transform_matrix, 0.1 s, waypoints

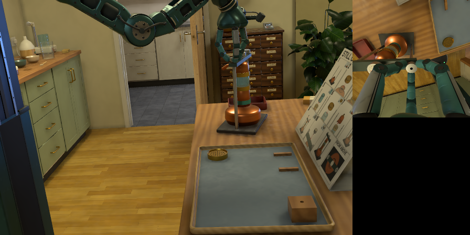R 579 286 261, 0 0 -100, -73 -68 0, 23, tips 0 -20 153, 18 10 153, -17 10 153. Base. Camera 625 -1021 484, -18 94 -30, 98 16 -9
matrix: 0.683 -0.731 -0.001 0.579 -0.731 -0.683 -0.004 0.286 0.002 0.004 -1.000 0.261; gripper: 0.023; thumb: 0.000 -0.020 0.153; index: 0.018 0.010 0.153; middle: -0.017 0.010 0.153
base: 0.000 0.000 0.000

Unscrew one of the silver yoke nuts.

matrix: 0.683 -0.730 -0.002 0.578 -0.730 -0.683 -0.004 0.287 0.002 0.004 -1.000 0.260; gripper: 0.006; thumb: 0.000 -0.008 0.148; index: 0.005 0.002 0.147; middle: -0.006 0.004 0.147
